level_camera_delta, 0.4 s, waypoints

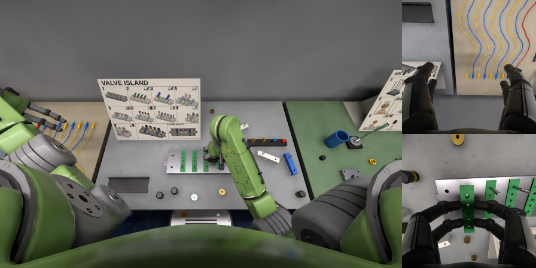R 74 681 246, 0 100 0, -100 0 1, 17, tips 19 -18 130, 18 15 130, -18 15 130, -18 -17 130. L -573 506 305, 0 100 0, -100 0 0, 126, tips 18 74 147, 18 -74 147, -18 -74 147, -18 74 147. Base. Head 0 62. Camera 758, 0 88 47, 100 0 0

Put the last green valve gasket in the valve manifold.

R501511500500500500485t500501499i500496498m500495498r500506497 L500500500 B500500500 E500500
